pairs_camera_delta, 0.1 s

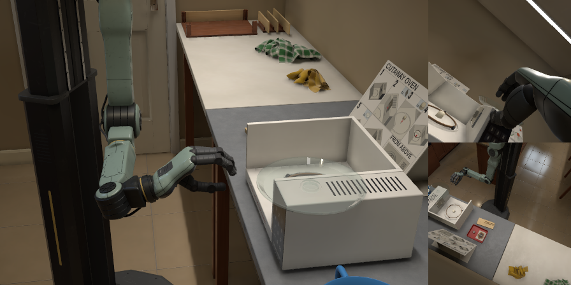R 22 78 1330, 92 26 28, 35 -87 -35, 38, tips 19 27 148, 27 84 150, 5 85 150, -16 86 146. Base. Camera 821, 0 -89 -45

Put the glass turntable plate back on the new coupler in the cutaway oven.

position x=+9 y=+12 z=-34 rotation rx=+1.6 ry=+3.1 rz=-6.3 grip=+1 thumb thumb_x=+0 thumb_y=+0 thumb_z=+0 index index_x=+0 index_y=-1 index_z=+0 middle middle_x=+0 middle_y=-1 middle_z=+0 | base forward=+0 left=+0 turn_left=+0.0
